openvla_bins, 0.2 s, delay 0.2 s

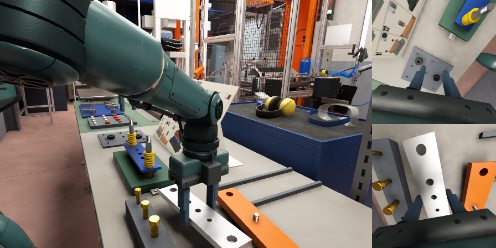R 24 172 479, -2 97 26, 83 -13 55, 56. L -227 -64 939, -1 97 26, -75 16 -64, 40. Base. Camera 337, 1 -97 -25

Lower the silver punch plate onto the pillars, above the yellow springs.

123 105 131 129 81 116 97 128 128 128 128 128 128 92 128 128 128
